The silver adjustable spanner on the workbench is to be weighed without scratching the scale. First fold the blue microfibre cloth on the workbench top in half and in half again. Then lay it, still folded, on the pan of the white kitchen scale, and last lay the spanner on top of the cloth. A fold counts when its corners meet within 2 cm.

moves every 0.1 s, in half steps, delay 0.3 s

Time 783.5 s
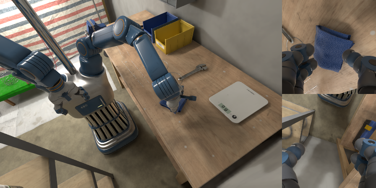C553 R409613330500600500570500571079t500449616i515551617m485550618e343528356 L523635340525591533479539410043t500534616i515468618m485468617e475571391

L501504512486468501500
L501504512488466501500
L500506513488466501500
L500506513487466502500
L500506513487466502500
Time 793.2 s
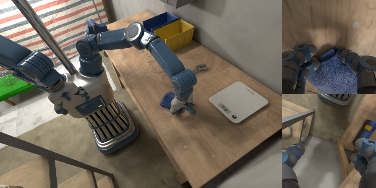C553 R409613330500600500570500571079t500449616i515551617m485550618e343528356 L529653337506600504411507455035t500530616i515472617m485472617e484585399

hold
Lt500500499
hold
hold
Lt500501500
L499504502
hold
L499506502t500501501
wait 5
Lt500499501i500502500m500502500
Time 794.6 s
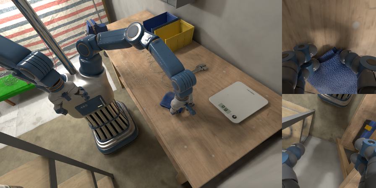C553 R409613330500600500570500571079t500449616i515551617m485550618e343528356 L529653337506600504411507455034t500529616i515472617m485472617e484585399

Lt500496500i500505500m500504500
hold
Lt500495500i500505500m500504500
Lt500496500i500505500m500505500
Lt500496500
Lm500505500
Lt500496499i500504499m500504499
Lt500491496i500508497m500508497
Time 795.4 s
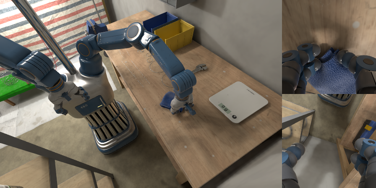C553 R409613330500600500570500571079t500449616i515551617m485550618e343528356 L529653337506600504411507455024t500523616i515478617m485476618e484586399

Lt500489494i500510495m500510495
Lt500492496i500507497m500508497
L500504500t500496498i500503498m500505498
L500504500t500500501i500499501m501502500
Lt500501501m501501500
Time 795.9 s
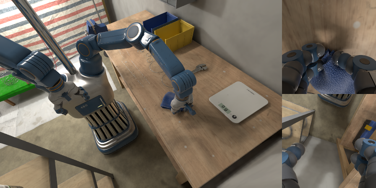C553 R409613330500600500570500571079t500449616i515551617m485550618e343528356 L529654337506600504411507455008t500515612i515487614m484482615e484586399

Lt500501501i500497501
L500506500t500502501i500498501m501500500
Lt500502502i500497502m501499501
Lt500503502
hold
Lm501499501
hold
Li500499500
L499504502497502505500m501498501
L499504502493502512500t500503501
L502502501488500519500
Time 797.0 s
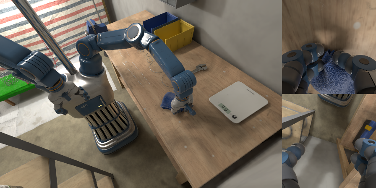C553 R409613330500600500570500571079t500449616i515551617m485550618e343528356 L529654337506600504411507455012t500517614i515483617m484481616e484586398

L504500502484500526500t500502501
L503500504484500530500
L502500501484500530500
L502500501486498527500
L500498500489498521500
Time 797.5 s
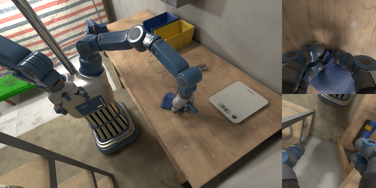C553 R409613330500600500570500571079t500449616i515551617m485550618e343528356 L530653337490599495411489456016t500520615i515482617m484481616e486592398

L501492498496496507500
L500484496504494493500
L501476494509492482500
L501474494515490476500
L499474493517488473500
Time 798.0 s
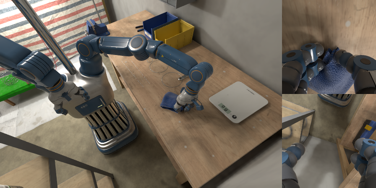C553 R409613330500600500570500571079t500449616i515551617m485550618e343528356 L530651337475596487415472455017t500521616i515482617m485480617e485596395

L497474494517486473500
L493478496518484474500
L488484496519482476500t500501500i500498500m500501500
L485488494520482479500
L488494496514488487500
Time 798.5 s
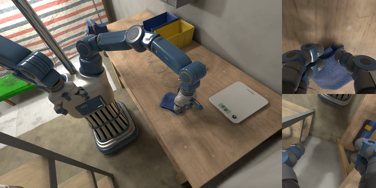C553 R409613330500600500570500571079t500449616i515551617m485550618e343528356 L530645335499600500418499443017t500520616i515482617m485479617e483584396

L494498499
L499500502501498498500
hold
L500498500
L501498503t500504500i500496500m500496500
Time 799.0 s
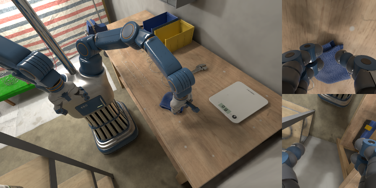C553 R409613330500600500570500571079t500449616i515551617m485550618e343528356 L527643334511599512425516436018t500521616i515481617m485480617e481581393

L508496511495494504500t500510500i500490500m500490500
L517492520489490508500t500510500i500489500m500490500
L528490533485484512500
L535492545484480514500
L538500561487476511500
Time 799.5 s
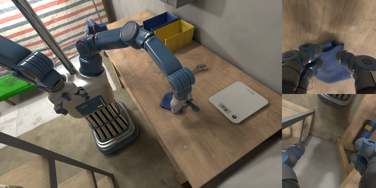C553 R409613330500600500570500571079t500449616i515551617m485550618e343528356 L529643336509599510427514433027t500526616i515476617m485476617e482581395

L538506570493474505500
L530508559497480501500
L520506540500486500500
L509502518
hold
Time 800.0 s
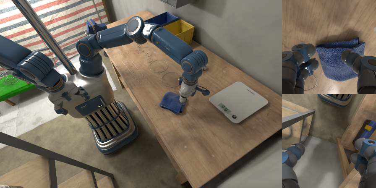C553 R409613330500600500570500571079t500449616i515551617m485550618e343528356 L538642350500600500442500419039t500532616i515469617m485470617e486581407

hold
L499500502
L493506505494498503500
L486514509486496509500
L483524511485496510500
L484530509486496509500
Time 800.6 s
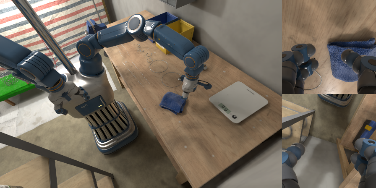C553 R409613330500600500570500571079t500449616i515551617m485550618e343528356 L540643354500600500445500416039t500532616i515469617m485470617e486581410

L490532506491498504500
L496528503
L499516502
hold
hold
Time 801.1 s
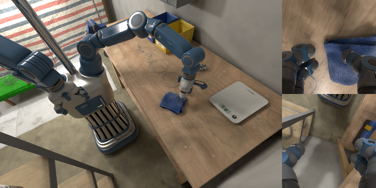C553 R409613330500600500570500571079t500449616i515551617m485550618e343528356 L536651356493599489448487415040t500532616i515469617m485470617e488583418

hold
L500500500
L500504500
L500508500
L500508500
L500508500
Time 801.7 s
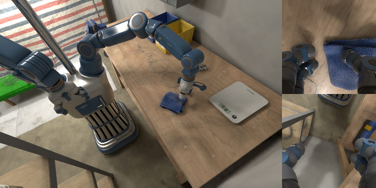C553 R409613330500600500570500571079t500449616i515551617m485550618e343528356 L536652356493599489448487416040t500532616i515469617m485470617e488583418

Lt500500501i500500501
hold
Lt500501501
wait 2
L500506500500500500500t500495500i500506500m500504500
L498506499499500502500
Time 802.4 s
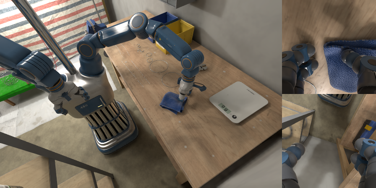C553 R409613330500600500570500571079t500449616i515551617m485550618e343528356 L536653356493599488448486416040t500532616i515469618m485470617e488584418

L497504496499500502500t500495500i500506500
L497504496499500502500t500495500i500506500m500505501
L497506496496500503500t500495500i500506500m500504501
L497506496496500503500t500495500i500506499m500505500
L497504496496498503500t500495500i500506499m500506499
L497504496496498503500t500495500i500506499m500507499
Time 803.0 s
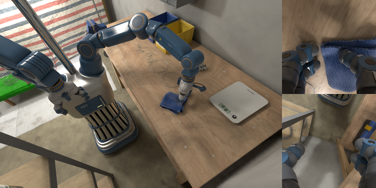C553 R409613330500600500570500571079t500449616i515551617m485550618e343528356 L536653355491599485448483416028t500526616i515476618m485475618e488585418

L497506496495500504500t500495500i500505500
L496506495494500503500t500495500i500505500m500505500
L496504495491500504500t500495500i500505500m500505500
L497504496490500506500t500495500i500507502m500505500
L497506496492500507500t500495500i500507502m500506502
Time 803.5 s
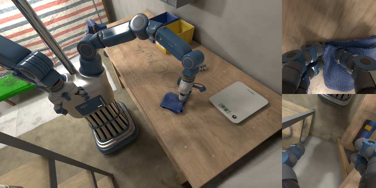C553 R409613330500600500570500571079t500449616i515551617m485550618e343528356 L535653354488597480449477417014t500519616i515483618m485482617e489586419

L497504494492500507500t500495500i500508500m500507502
L497506494493500505500t500495500m500507501
L496504495t500495500i500505499m500507499
Lt500499500
hold
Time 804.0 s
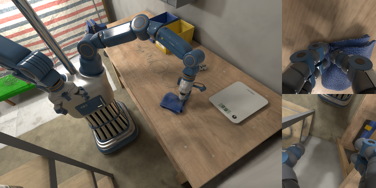C553 R409613330500600500570500571079t500449616i515551617m485550618e343528356 L534653353483595472451468419001t500514616i515490620m485489620e489588421

Li500504498
Lm499503499
Lt500497498i500499500m499500500
Lt500492496i500503499m500503499
Lt500487492i500508496m500507495
Lt500485490i500512493m500511493
hold
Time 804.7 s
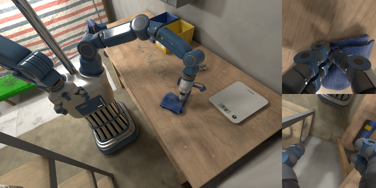C553 R409613330500600500570500571079t500449616i515551617m485550618e343528356 L534653352483594472451467419000t500514617i515492620m485492620e489588421

hold
L498504499t500491493i500508495
Lm500509495
hold
Lt500491494
L500500500
hold
Li499507496
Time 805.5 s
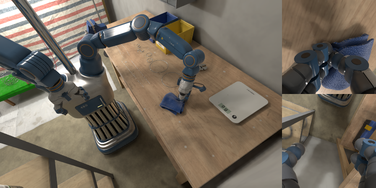C553 R409613330500600500570500571079t500449616i515551617m485550618e343528356 L534653352483595472451467419000t500507613i516496618m485494618e489588421

hold
L500500500
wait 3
Li499507496
Lt500496496i499503498m500504497
Lt500509501i499490501m500492500
Lt500517503i499478501m500482500
Lt500520503i499476500m500478499
Lt500521502i499476499m500480499
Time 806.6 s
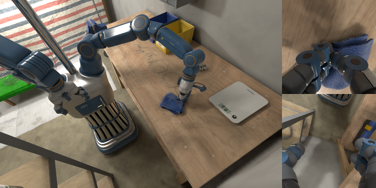C553 R409613330500600500570500571079t500449616i515551617m485550618e343528356 L534652352483594472451467419000t500507613i516496617m485494618e489588421

Lt500518500i500486499
Lt500511500i500493500m500493500
Lt500502500
L501502503t500497500i500498501
L500506504
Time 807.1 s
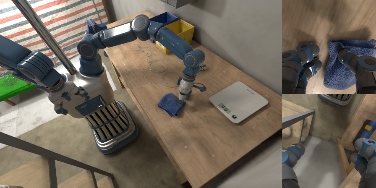C553 R409613330500600500570500571079t500449616i515551617m485550618e343528356 L534653352483594472451467419035t500531616i515473617m485474617e489588421

L502508505504500497500i500498501m500498501
L503506506510500494500i500497501
L503506508513500493500
L504504509512500495500i500496502m500496502
L504502509510500494500i499495502
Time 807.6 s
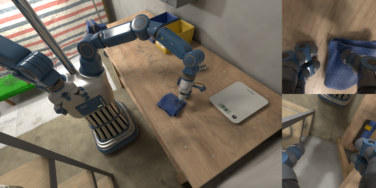C553 R409613330500600500570500571079t500449616i515551617m485550618e343528356 L534653352484595474450470419034t500530616i515474617m485474616e489587421

L505502507507500495500m500495502
L505504507506500497500
L505504507506500497500i500496501
L504504509506500497500
L504504509506500497500t500499501i500496501
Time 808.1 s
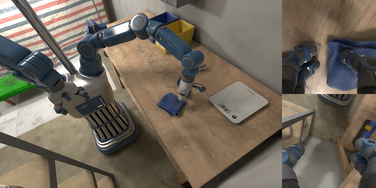C553 R409613330500600500570500571079t500449616i515551617m485550618e343528356 L535653354489598482449479417035t500530616i515472617m485472617e489585419

Lm500496501
L503502506503498499500
L503502506
L503502504501500498500
Lt500500499
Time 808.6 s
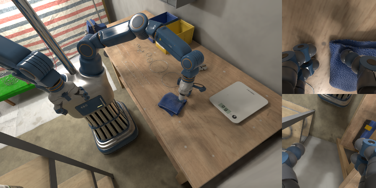C553 R409613330500600500570500571079t500449616i515551617m485550618e343528356 L536653355492599487448484416036t500530616i515471618m485471618e488584418

Li500498500m500498500
Li500499500
hold
L501502503t500501500i501498500m501497500
L501488503t500504500i501496500m501495500
L501468503t500505500i501495500
L497452496504502497500t500504500i500498500m500498500
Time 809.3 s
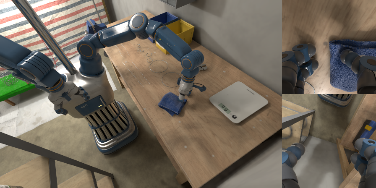C553 R409613330500600500570500571079t500449616i515551617m485550618e343528356 L536653356493599487449485416037t500530616i515470618m485470618e488584418

L490446488510504494500t500501500i499500500m499501500
L485456476515508488500
L480472469520510483500
L475484466525512482500i500501500
L474488464526512480500
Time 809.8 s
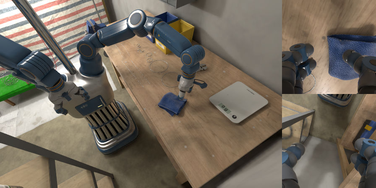C553 R409613330500600500570500571079t500449616i515551617m485550618e343528356 L535643354496600492446491416045t500534616i515467618m485467618e486578414

L474488464525512479500
L474488464524512481500
L475490466525512482500
L475492466526510480500
L476498469525508479500
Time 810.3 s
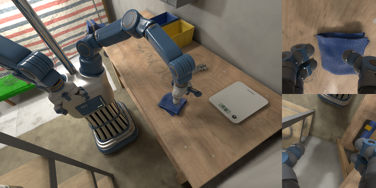C553 R409613330500600500570500571079t500449616i515551617m485550618e343528356 L528639344514598514438520424043t500534616i515468618m485468618e481573401

L476502472525508479500
L479510475526506477500
L482516479526502477500
L482518482523500478500
L485516485520500479500
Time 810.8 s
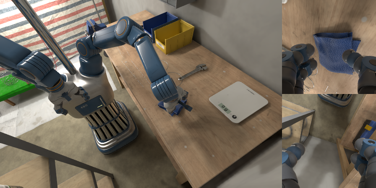C553 R409613330500600500570500571079t500449616i515551617m485550618e343528356 L522638336534587535439549438043t500534616i515468618m485468618e474575386

L487514491516500483500
L490512493511500488500
L496506495508500493500
hold
hold
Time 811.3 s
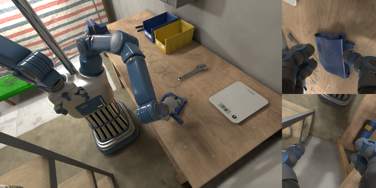C553 R409613330500600500570500571079t500449616i515551617m485550618e343528356 L518643331549572550450570449043t500534616i515468618m485468618e469581375

hold
hold
L496484507496500503500t500496500i500504500m500504500
L495470513493500505500t500495500i500505500m500505500
L499474520486498513500i500505500m500505500
L500490521481498519500t500495500i500506500m500506500
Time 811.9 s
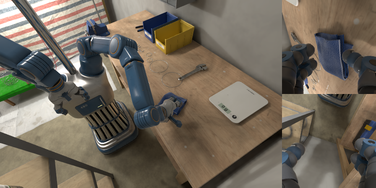C553 R409613330500600500570500571079t500449616i515551617m485550618e343528356 L517643331550570551451572451043t500534616i515468618m485468618e469581375

L501500519476498524500t500498499i500502499m500502499
L501504519474498524500t500494498i500505498m500506498
L500504521474498524500t500499500i500502500m500502500
L500504522474498524500t500495499i500505499m500505499
L502504522474498524500t500492496i500508497m500507497
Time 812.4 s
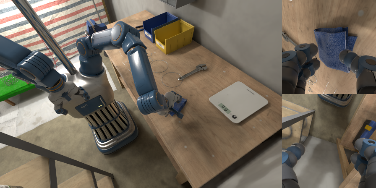C553 R409613330500600500570500571079t500449616i515551617m485550618e343528356 L517639336538584539442554439031t500528615i515474617m485474617e474573388

L502504522474498524500t500500501i501500500m500501500
L502506522474498524500i500498501m500497501
L500508521474498523500i500496502m500496502
L501518519478498520500t500503501
L501528514484498517500
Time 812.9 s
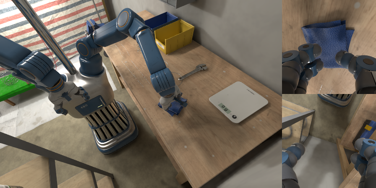C553 R409613330500600500570500571079t500449616i515551617m485550618e343528356 L517641342516597517434523428020t500522614i515479616m485479616e480570404

L501534507491498509500
L499532502
L500518500500500500500
L499506502
hold
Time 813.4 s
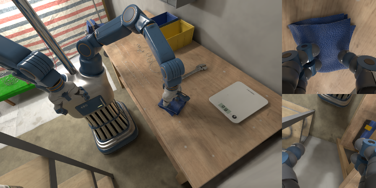C553 R409613330500600500570500571079t500449616i515551617m485550618e343528356 L518647345502600502433503425027t500526616i515476617m485476617e483573411

Lm500499500
L500502500
L500508500
L500512500
L500510500
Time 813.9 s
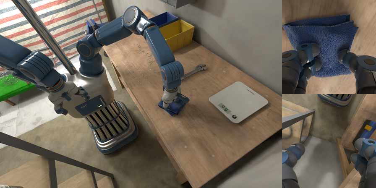C553 R409613330500600500570500571079t500449616i515551617m485550618e343528356 L518649345502600502433503425027t500526616i515476617m485476617e483573411

L500506500t500501501i500499500m500499501
hold
L499504502
hold
Lt500502501m500498501
Li500498501
hold
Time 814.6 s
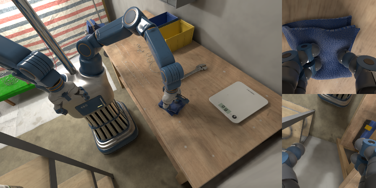C553 R409613330500600500570500571079t500449616i515551617m485550618e343528356 L518651345503600502433503425027t500525616i515476617m485476617e484574411

Lt500502501
L499504502500496500500
L496504503500490500500
L494506503500486500500t500503501i501498501
L494504503500484500500m499498501
L491504504502482501500i500498501
L491504504501480503500
L491504504499478502500
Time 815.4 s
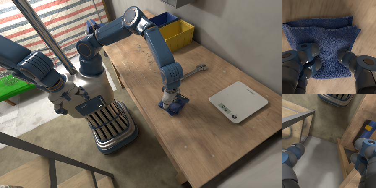C553 R409613330500600500570500571079t500449616i515551617m485550618e343528356 L517651345503600502440503420027t500525616i516476617m486476617e483573411

L490506506500476500500i499498501
L488506505500476500500m498498501
L488504505500476500500m497498500
L488504505502474501500t500503500
L488506505502472501500
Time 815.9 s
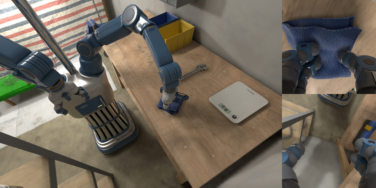C553 R409613330500600500570500571079t500449616i515551617m485550618e343528356 L515651346502600502456503410028t500526616i516476617m486476618e482571411

L488504505500472500500
L487504507499472502500
L487504507499470502500t500502501i499498500m497498501
L486504506500468500500
L486504506502468501500i499500500m498498501
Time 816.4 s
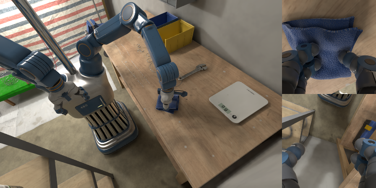C553 R409613330500600500570500571079t500449616i515551617m485550618e343528356 L512651347502600503480503402029t500527615i516476618m485475617e481569412

L486504506502468501500t500498500i500502500m500501500
L487504507500466500500t500495498i500504499m500503499
L485504508500464500500t500495498i500504499m500504499
L485504508500464500500
L486504506500464500500t500499500i500501500m499501500
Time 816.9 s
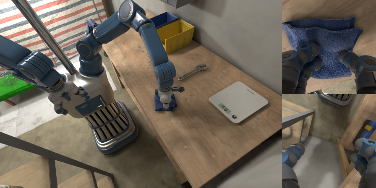C553 R409613330500600500570500571079t500449616i515551617m485550618e343528356 L509651349500600503509503400027t500526616i515477617m485476617e480566412

L486502506499464502500m499499501
L486502506499464502500t500501501i499499501
L485504508502464501500
L485504508502464501500
L485504508500464500500
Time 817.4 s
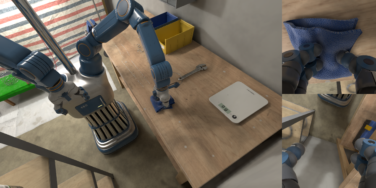C553 R409613330500600500570500571079t500449616i515551617m485550618e343528356 L506651350499600502542503409022t500524615i516480616m486479616e478562413

L485504508500462500500m499498501
L485504508500462500500t500501500
L485504508502462501500
L485504508502464501500i500498501
L485504508499464502500
